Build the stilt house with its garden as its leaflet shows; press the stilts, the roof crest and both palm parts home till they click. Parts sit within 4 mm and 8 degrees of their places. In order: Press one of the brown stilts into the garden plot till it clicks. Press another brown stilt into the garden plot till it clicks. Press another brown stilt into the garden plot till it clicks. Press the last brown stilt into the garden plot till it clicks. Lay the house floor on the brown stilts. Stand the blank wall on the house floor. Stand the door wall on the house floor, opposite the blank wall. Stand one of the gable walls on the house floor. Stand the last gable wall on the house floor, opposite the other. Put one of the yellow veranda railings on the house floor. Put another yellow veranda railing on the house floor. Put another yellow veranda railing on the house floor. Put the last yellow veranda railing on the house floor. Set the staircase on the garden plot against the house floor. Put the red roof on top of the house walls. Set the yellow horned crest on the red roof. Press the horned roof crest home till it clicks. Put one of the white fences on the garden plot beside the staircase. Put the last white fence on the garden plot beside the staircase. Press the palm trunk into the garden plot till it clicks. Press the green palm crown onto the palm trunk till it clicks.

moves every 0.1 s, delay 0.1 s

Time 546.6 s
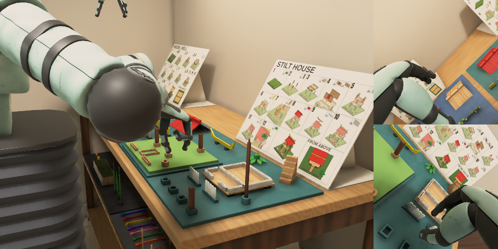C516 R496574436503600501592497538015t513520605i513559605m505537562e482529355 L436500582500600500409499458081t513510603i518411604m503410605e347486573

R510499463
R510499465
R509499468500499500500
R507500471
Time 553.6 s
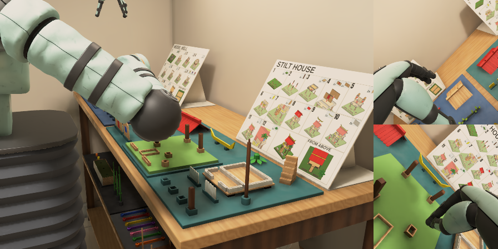C516 R488578478502600502592497540000t508541602i515539604m506538553e488543397 L436500582499600500409499458081t513510603i518411604m503410605e347486573

hold
hold
R499493498t506512495i502488494m500500501e503495501
R500489496t506504499i501496498m500500503
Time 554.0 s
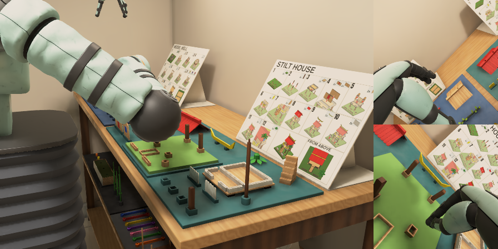C516 R489579478502600503592497540000t508541602i515539604m506538553e488543397 L436500582499600500409499458081t513510603i518411604m503410605e347486573

R501491491t505493502i499506501m500498506
R502494485t505492502i499508502m500499508
R504496478t504489502i498510502
R506498472t504494501i498506501m500500504
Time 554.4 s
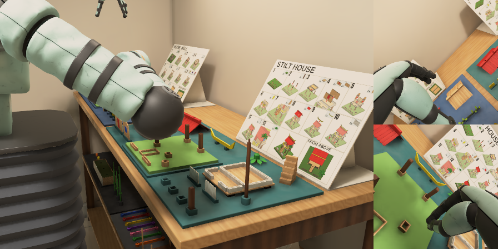C516 R489575473502600503592497540000t509535604i515543605m506536560e489541394 L436500582499600500409499458081t513510603i518411604m503410605e347486573

R508499467t502494500i499505500
R508500463t501498500i500502500
R508499461t500496500i499504500
R508499461t500497500
